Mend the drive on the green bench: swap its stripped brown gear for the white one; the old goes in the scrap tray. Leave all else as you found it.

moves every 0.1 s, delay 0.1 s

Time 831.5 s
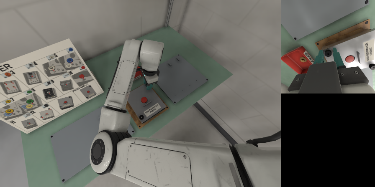C564 R508620322498600501539502408033e479576246 E466564

R500499500500468500500
R500500500500468500500
R501500500500468500500
R500500500500468500500
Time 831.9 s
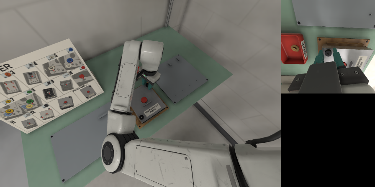C564 R508620322498600501576502435033e484583246 E466564

R501500500500469499500
R501500500500469499500
R500499500500468500500
R500499500500468500500
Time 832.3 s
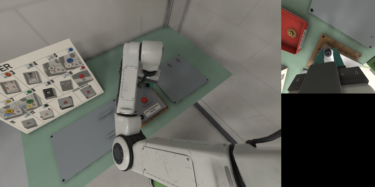C564 R508620322499600501597501476033e490589246 E466564

R500500500501468500500
R500500500501475500500
R500500500500487500500
hold
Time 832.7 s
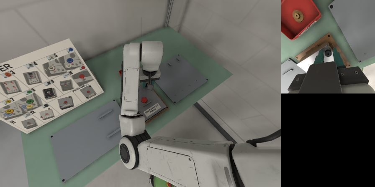C564 R508620323499600501598501519033e494592246 E466564

hold
hold
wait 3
R500499499500500500496
hold
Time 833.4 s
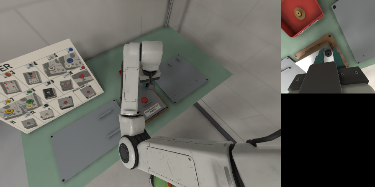C564 R508620323499600500598501522033e494592246 E466564

hold
R501500500
R501500500500500500496
hold
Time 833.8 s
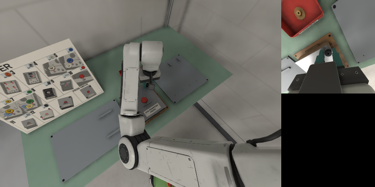C564 R508620322499600500598501522025e494592246 E466564

R500500500500500500496
hold
R500500500500500500496
hold
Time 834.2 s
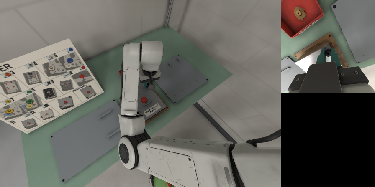C564 R508620322499600500598501522021e494592246 E466564

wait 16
R500499500500504500500
R500499500500510500500
R500499500500514500500
R500499500500516501500
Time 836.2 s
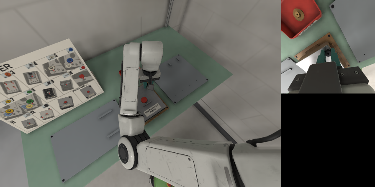C564 R508620322499600500599501516021e493591246 E466564

R500499500500516501500
R500499500500516500500
R500499500500516500500
R500499500500516500500
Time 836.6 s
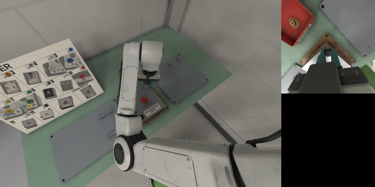C564 R508620322498600501600502493021e490588246 E466564

R500500500500516501500
R500500500500516501500
R500499500500516500500
R500499500500516500500
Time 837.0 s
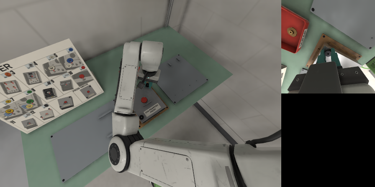C564 R508620322498600501595502470021e487585245 E466564

R500499500499516500500
R500499500499516501500
R501500500500516501500
R501500500500516500500
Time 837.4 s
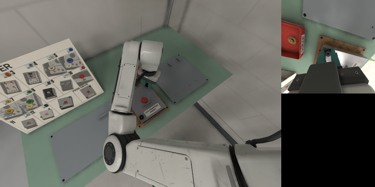C564 R508620322498600501586502449021e484582246 E466564

R500499500500516500500
R500499500500516500500
R500499500500513500500
hold
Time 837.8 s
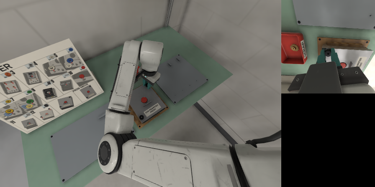C564 R508620322498600501572502430021e482579246 E466564

hold
hold
R501499500500509500500
R500499500500525501500
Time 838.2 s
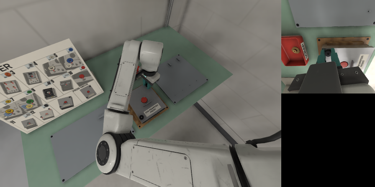C564 R508620322499600501568502426021e481579246 E466564

R500499501500537501500
R500500501500541501500
R500500501500542500500
R500499500500542500500
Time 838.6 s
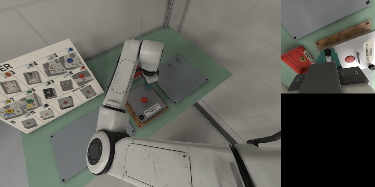C564 R508620322498600502529502404021e477573246 E466564

R500499500500542501500
R501499500500542501500
R501499500499542501500
R501499500499542500500
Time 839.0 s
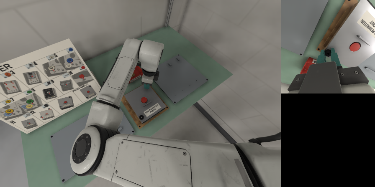C564 R507620322499600502469502405021e472565247 E466564

R501499500499542500500
R501499500500542500500
R500499500500542500500
R500499500500542501500
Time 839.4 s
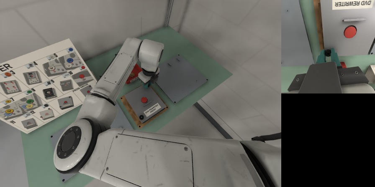C564 R507620323500600502420501440021e469557249 E466564

R500499500500542501500
R500499500499533501500
R500499500499516500500
R500499500500504500500
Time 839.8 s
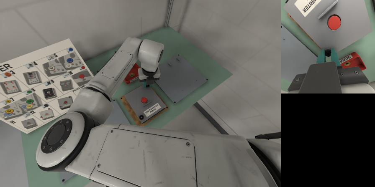C564 R507620323500600502400500492021e466551251 E466564

hold
hold
R500500500500500500514
R500500500500500500512
hold
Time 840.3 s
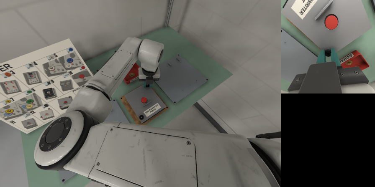C564 R507620323500600501400500496021e466551252 E466564

hold
hold
hold
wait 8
R500499500500493500500
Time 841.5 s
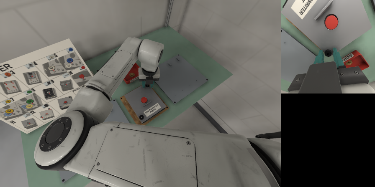C564 R507620323500600501400500495033e466551252 E466564

R500499500500481500500
R501500499500471500500
R501500499500468500500
R500500500500468500500
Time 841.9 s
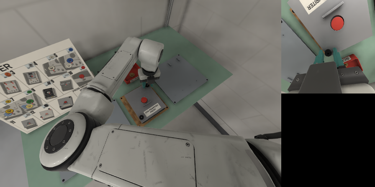C564 R507620323500600501404500472033e467554251 E466564

R500500500500468500500
R500500500501468500500
R500499500501468500500
R500499499500468500500
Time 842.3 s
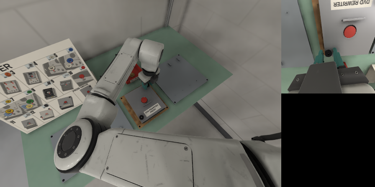C564 R507620323500600502427501432033e469559249 E466564

R500500499500468499500
R500500500500468500500
R500500500500468500500
R501500500500468500500
